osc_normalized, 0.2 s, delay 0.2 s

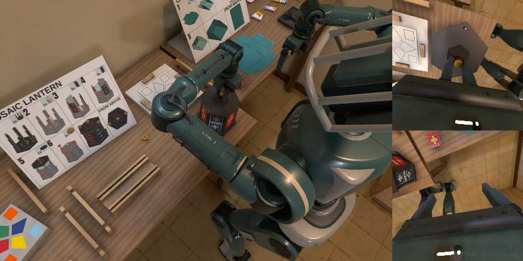R 343 -293 233, 0 0 -100, 0 -100 0, 110. L 416 -14 177, 0 0 -100, -100 -10 0, 21. Base. Camera 18 544 1039, 34 -38 -86, -67 -74 6

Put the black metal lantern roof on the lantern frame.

[0.000, 0.000, 0.000, 0.000, 0.000, 0.000, -1.00, 0.006, 0.000, -0.022, 0.000, 0.000, 0.000, 1.00, 0.000, 0.000, 0.000]
